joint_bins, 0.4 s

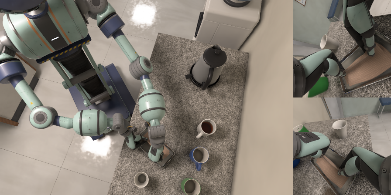R joints 71 0 -91 63 -136 59 -37, 657 140 35, 21 69 -69, 62 -64 -45, 0, tips 15 38 126, 17 51 125, 6 45 63, -10 43 56. L joints 61 13 -43 47 44 -62 -54, 757 180 39, 27 39 -88, -46 86 24, 0, tips 14 -43 126, 16 -55 126, 6 -45 63, -10 -43 56. Torso joints 459. Camera 775 108 1089, -29 14 -95, 49 87 -2

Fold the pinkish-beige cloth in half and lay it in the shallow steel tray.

127 129 128 128 127 127 128 0 128 128 128 128 128 128 128 128 128 128 128 128 128 126 128 125 128 130 127 0 128 128 128 128 128 128 128 128 128 128 128 128 128
